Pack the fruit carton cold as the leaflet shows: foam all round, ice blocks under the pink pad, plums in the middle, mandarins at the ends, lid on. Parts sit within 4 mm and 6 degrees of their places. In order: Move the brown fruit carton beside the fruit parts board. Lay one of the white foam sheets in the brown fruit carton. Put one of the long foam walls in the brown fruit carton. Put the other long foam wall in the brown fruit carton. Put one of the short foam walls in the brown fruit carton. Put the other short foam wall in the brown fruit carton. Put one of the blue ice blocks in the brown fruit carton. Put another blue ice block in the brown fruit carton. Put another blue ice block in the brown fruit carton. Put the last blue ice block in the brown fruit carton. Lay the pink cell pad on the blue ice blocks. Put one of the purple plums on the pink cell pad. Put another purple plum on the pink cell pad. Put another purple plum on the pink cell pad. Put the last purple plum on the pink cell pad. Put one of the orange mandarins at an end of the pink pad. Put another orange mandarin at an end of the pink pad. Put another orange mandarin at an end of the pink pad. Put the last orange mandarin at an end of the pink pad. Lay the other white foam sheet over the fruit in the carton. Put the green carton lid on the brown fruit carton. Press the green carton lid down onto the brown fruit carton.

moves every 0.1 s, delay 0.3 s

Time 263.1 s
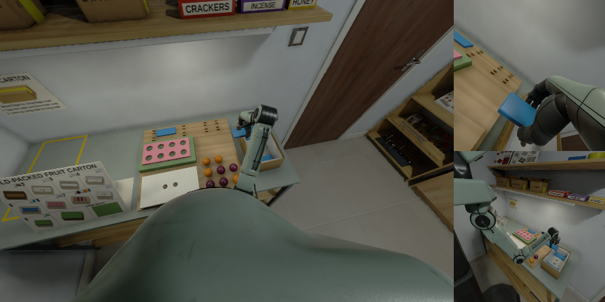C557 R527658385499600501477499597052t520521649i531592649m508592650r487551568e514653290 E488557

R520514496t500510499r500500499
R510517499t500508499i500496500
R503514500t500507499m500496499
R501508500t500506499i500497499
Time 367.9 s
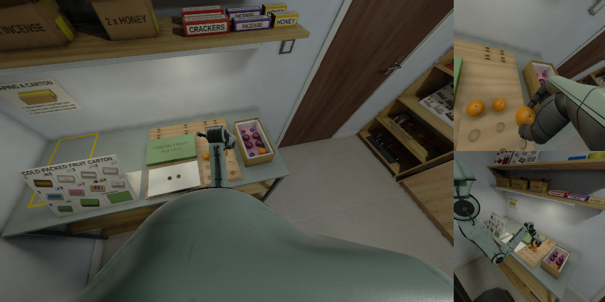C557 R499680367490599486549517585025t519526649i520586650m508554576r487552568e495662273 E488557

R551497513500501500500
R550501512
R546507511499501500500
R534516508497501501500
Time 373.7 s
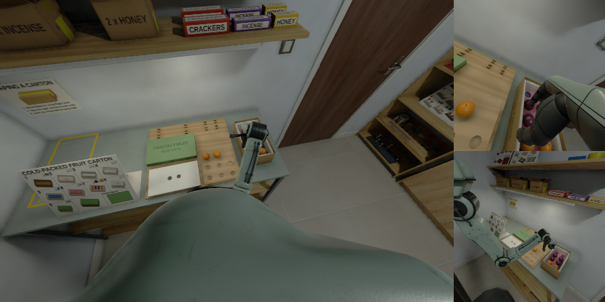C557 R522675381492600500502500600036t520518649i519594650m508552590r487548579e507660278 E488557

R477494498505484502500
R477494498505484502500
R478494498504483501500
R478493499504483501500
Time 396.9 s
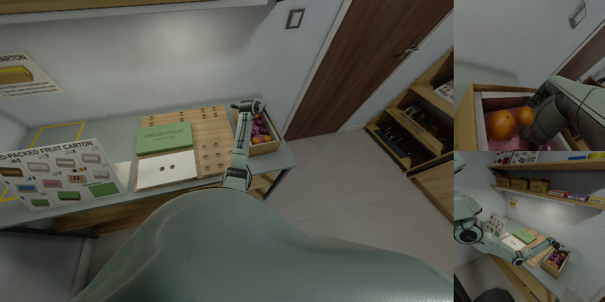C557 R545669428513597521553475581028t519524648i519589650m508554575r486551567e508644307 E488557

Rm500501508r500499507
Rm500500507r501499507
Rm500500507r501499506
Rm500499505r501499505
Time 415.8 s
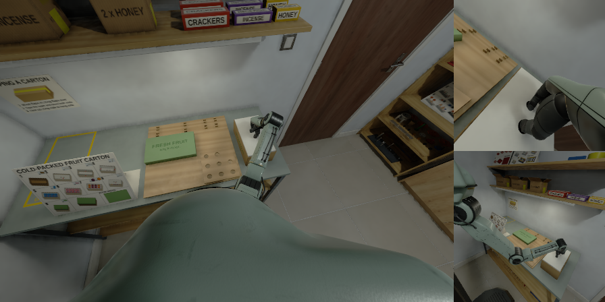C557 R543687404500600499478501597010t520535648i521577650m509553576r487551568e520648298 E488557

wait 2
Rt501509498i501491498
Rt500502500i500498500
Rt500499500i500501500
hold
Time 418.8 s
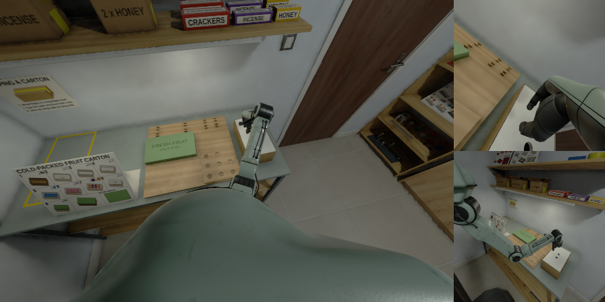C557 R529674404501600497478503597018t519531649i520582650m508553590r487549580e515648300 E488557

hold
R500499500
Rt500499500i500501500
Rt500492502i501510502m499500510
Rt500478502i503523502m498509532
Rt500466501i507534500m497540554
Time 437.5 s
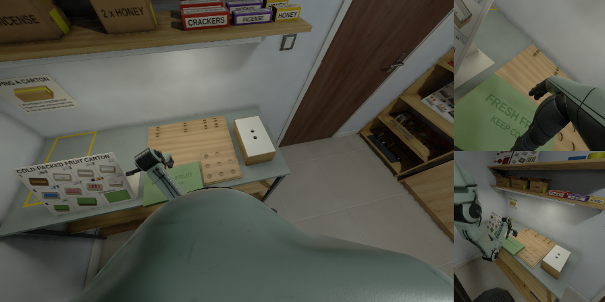C557 R421683334509597478473524593115t519487647i531626649m508626649r487549580e479662264 E488557

R502500485501484493500
R503500485501484493500
R503500486501484493500
R502500487501484493500
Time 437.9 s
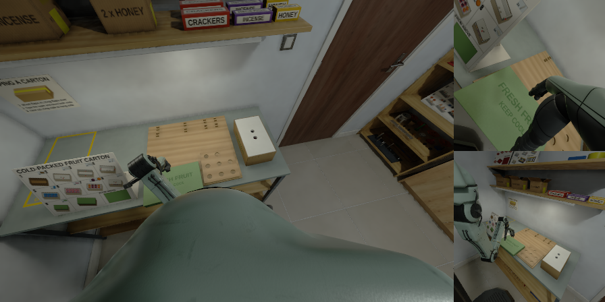C557 R422682327525596485454526585115t519487647i531626649m508626649r487549580e480663261 E488557

R503500487502484492500
R503500487502484492500
R503500488501484493500
R504500489501484493500
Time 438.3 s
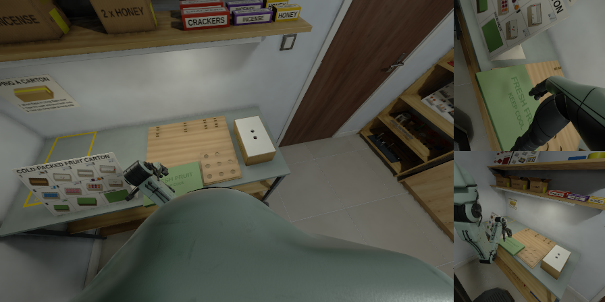C557 R423682321538592495437530572115t519487647i531626649m508626649r487549580e481664258 E488557

R504501489502485493500
R505501489502485493500
R505500490502484492500
R504500490501484492500
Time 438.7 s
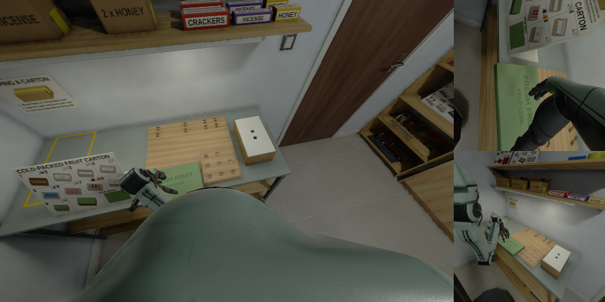C557 R425682316548587508425536555115t519487647i531626649m508626649r487549580e483664255 E488557

R504501490501484493500
R505501491502484493500
R505501492502485492500
R504501492502485492500
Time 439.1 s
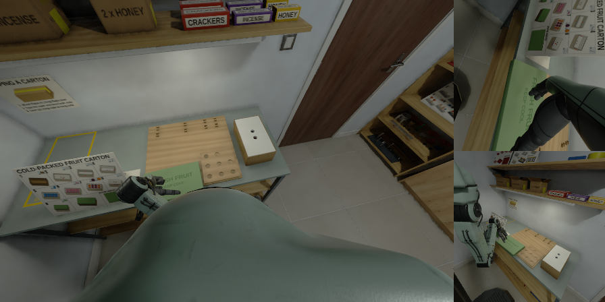C557 R427681312554581524418544537115t519487647i531626649m508626649r487549580e485665252 E488557

R504502492502484493500
R504502492502484493500
R504501493502485492500
R504502493502485492500
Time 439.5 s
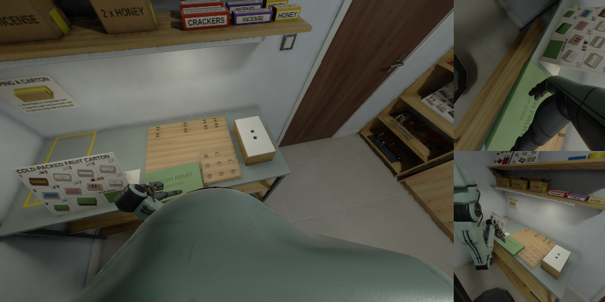C557 R429682309555573540417552519115t519487647i531626649m508626649r487549580e489665249 E488557

R503503493502484493500
R503503494502484493500
R504503493502485492500
R504503493503485492500
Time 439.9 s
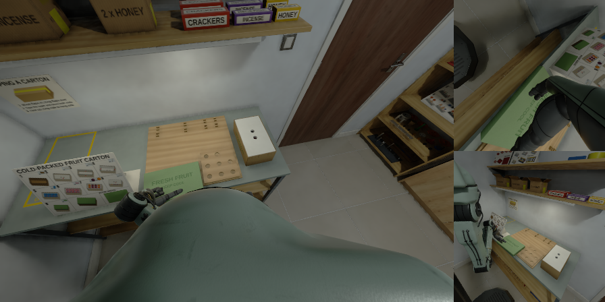C557 R430682306552565555421562501115t519487647i531626649m508626649r487549580e493666247 E488557

R504504494503485492500
R503504495502485493500
R503504494502484493500
R503504494503484492500
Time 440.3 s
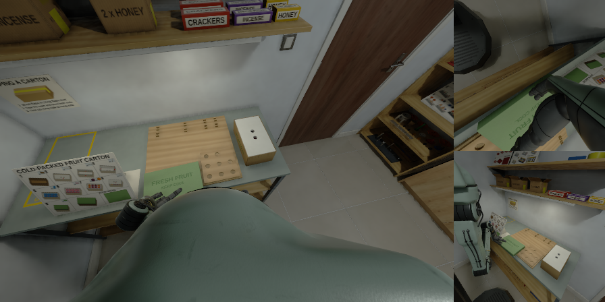C557 R431683303544557569431571485115t519487647i531626649m508626649r487549580e498666245 E488557

R502505495503485492500
R502505495503485492500
R502505494503484492500
R502505494503484492500
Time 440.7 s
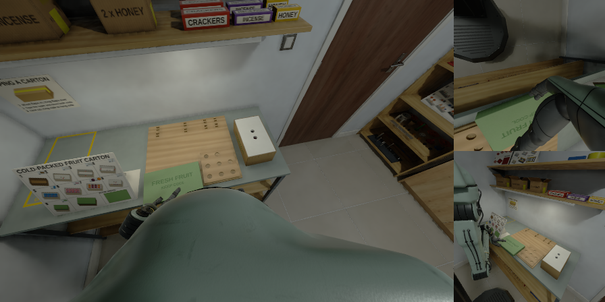C557 R432685301532550581445579473115t519487647i531626649m508626649r487549580e504665243 E488557

R501505495503485492500
R502506496503485492500
R501506495503485492500
R501506494503485492500
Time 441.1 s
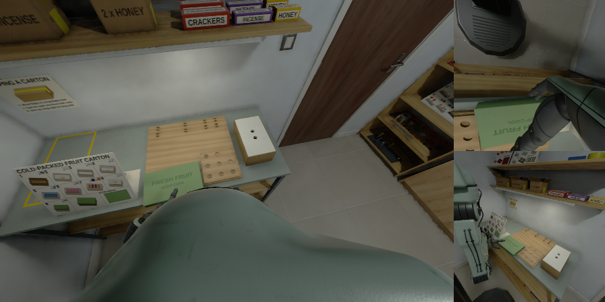C557 R432687299517542589463586466115t519487647i531626649m508626649r487549580e509665242 E488557

R501506494503484492500
R501506495503485492500
R502506494503485492500
R501507495503485493500
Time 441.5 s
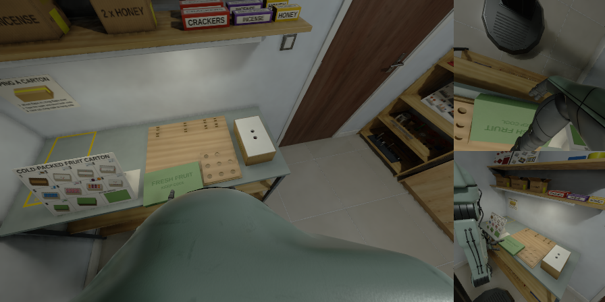C557 R432689296500537593482592464115t519487647i531626649m508626649r487549580e515664242 E488557

R500516498502488494500
R499525501502491495500
R499527504501495497500
R499524506
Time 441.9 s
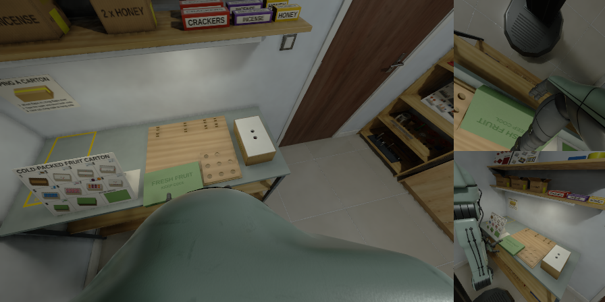C557 R432692294483533593502594466115t519487647i531626649m508626649r487549580e521663243 E488557

R499518505
R500512503
R500506502
hold
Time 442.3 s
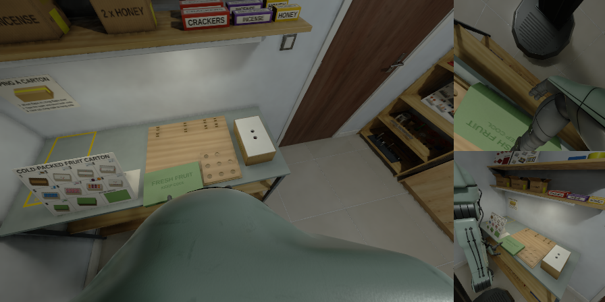C557 R431703295477533592509595469115t519487647i531626649m508626649r487549580e523662242 E488557

hold
hold
hold
hold
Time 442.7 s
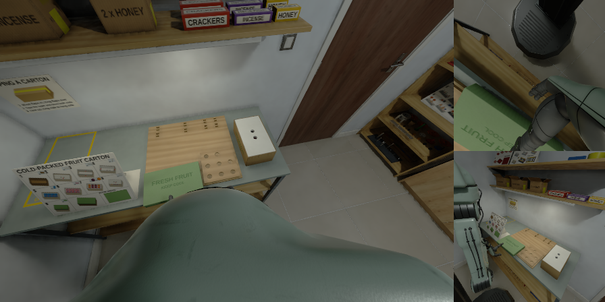C557 R431706296477533592509594468115t519487647i531626649m508626649r487549580e523662242 E488557

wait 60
R499501501t500507501i500495501m500496500
R499502503t500511501i500491501m500493500
R499502504t500513501i500489501m500490501
R499502505t500511500i500490500m500489500
R498502505t500510500i500490500m500489500
R498502505t500511500i500490500m500489500
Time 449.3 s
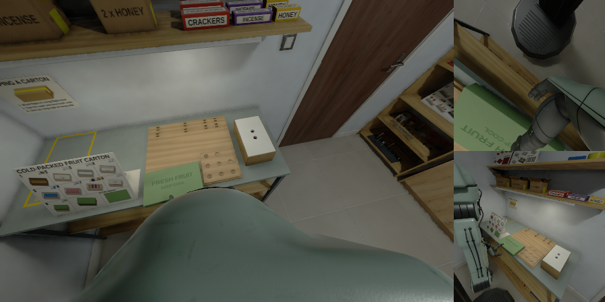C557 R431707297477533591509594468105t520496649i531618650m508621649r487549580e522662241 E488557

R499501505t500511500i500490500m500489500
R499501504t500511500i500490500m500489500
Rt500510500i500490500m500489500
Rt500503500i500491500m500489500
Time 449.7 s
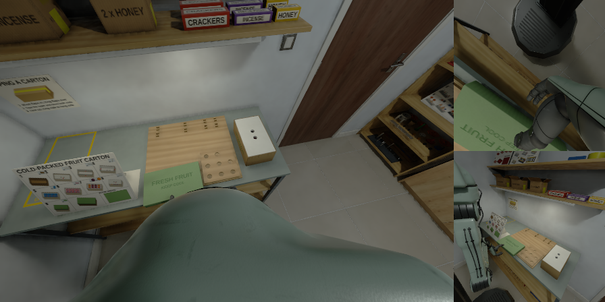C557 R430708300477533591509594468078t520509649i530605650m508607650r487549580e521663241 E488557

Rt500502500i500499500m500499500
Rt500498500i500499500m500499500
Rt500502500i500498500m500498500
Rm500498500
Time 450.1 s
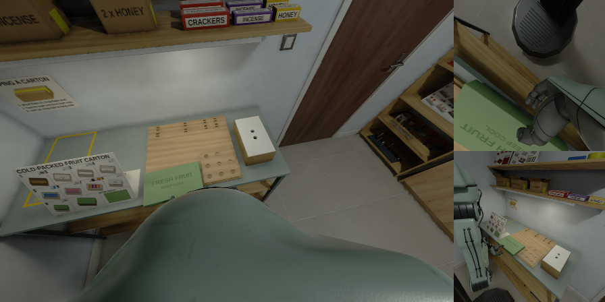C557 R430708300477533591509594468055t520518649i530593650m508593650r487549580e520663240 E488557

Rt500509499i500494499m500495499r500500497
Rt500502500i500499500m500499500r500499500
Rt500503500i500498500m500498500r500499500
Rt500498500i500502500m500501500r500500502
R500500501
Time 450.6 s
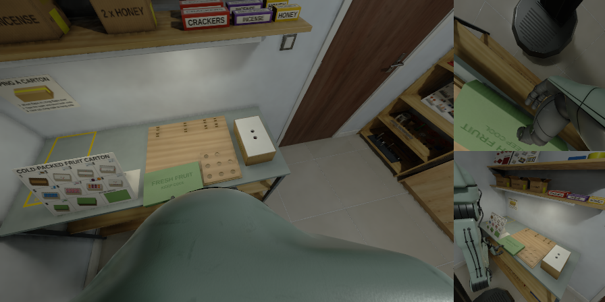C557 R430708300477533591509594468051t520521649i530591650m508592650r487549579e521663240 E488557

R499501503
R499502505499500501500
R498502506
R498501507
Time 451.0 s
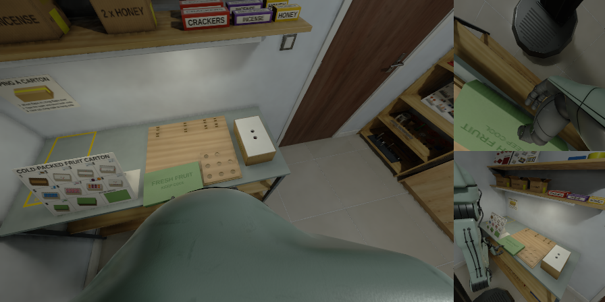C557 R430708301477533591509594468050t520522648i530591650m508591649r487548580e520663240 E488557

R498501507
R498502507
R498502506
R498502505
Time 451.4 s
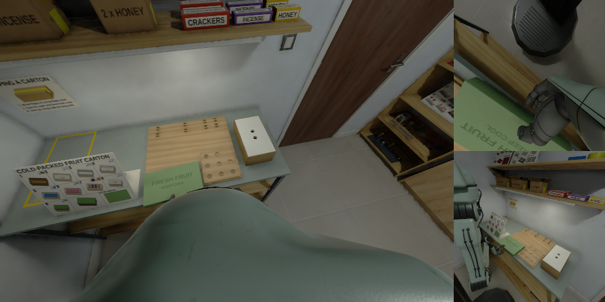C557 R429709303476534591508594467050t520522648i530591650m508591649r487548580e519663239 E488557

R499501503
hold
hold
hold
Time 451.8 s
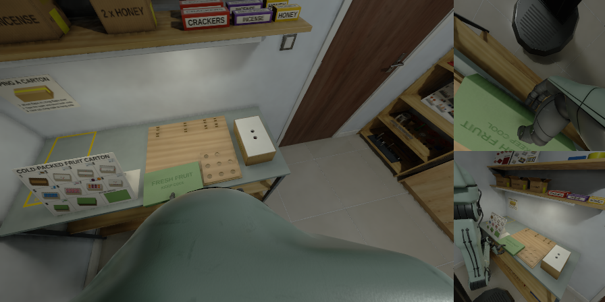C557 R428710306476534591508594468050t520522648i530591650m508591649r487548580e517663239 E488557

hold
R500500501
R500500502
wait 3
Rt500503500i500497500m500497500
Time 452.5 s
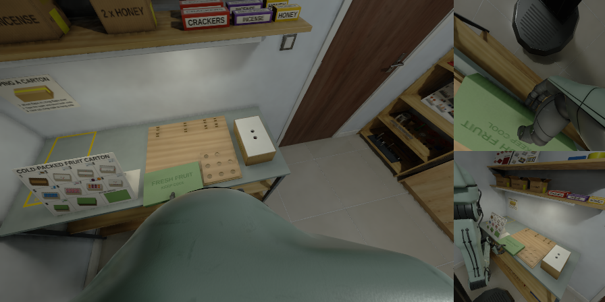C557 R428710307476534591508594468050t520522648i530591650m508591649r487548580e517663239 E488557

Rt500505500i500495500m500496500
hold
Rt500504500i500495500m500496500
Rt500503500i500495500m500496500
Rt500503500i500495500m500496500
Rt500503500i500495500m500496500
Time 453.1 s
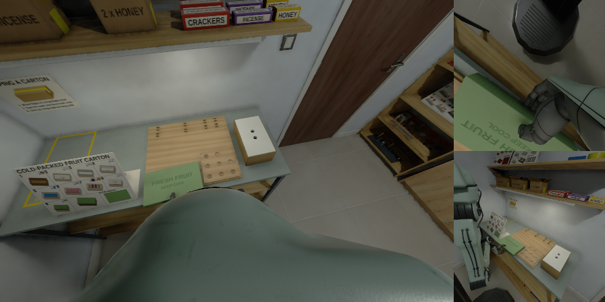C557 R428710307476534591508594468042t520526648i530587650m508588649r487548580e517663239 E488557

Rt500503500i500498500m500496500
Rt500499500i500501500m500496501
Rt499500500i500499500m500501500
Rt500510498i500494499m500497499r500500498
